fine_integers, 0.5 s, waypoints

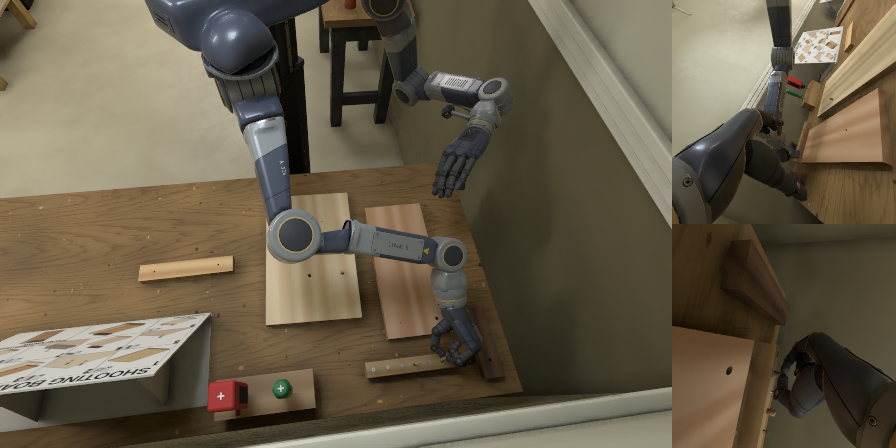R 681 -288 45, 12 -75 -65, 99 16 0, 0, tips 18 35 106, 19 53 108, 6 44 66, -10 41 58, -22 41 52. L 467 11 152, 41 -56 -72, 24 82 -51, 96, tips 15 12 123, 21 -106 124, 4 -106 125, -13 -107 122, -28 -104 102. Base. Camera 546 -508 819, -29 36 -89, 75 66 2
68109,-28802,4492,15475,18141,-7215,0,1776,3485,10609,1938,5295,10778,625,4425,6557,-1000,4138,5786,-2154,4106,5247,46730,1144,15167,1439,25363,-7997,9600,1502,1201,12308,2110,-10567,12423,399,-10621,12530,-1255,-10690,12155,-2815,-10437,10222,0,0,0

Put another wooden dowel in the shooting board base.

68040,-28817,5685,15478,18136,-7231,0,1821,3821,10409,1972,4944,10514,625,4429,6545,-1008,4158,5769,-2115,4113,5230,46714,1134,15173,1438,25366,-7996,9600,1502,1200,12308,2111,-10567,12423,399,-10621,12530,-1255,-10690,12154,-2816,-10437,10222,1,4,1
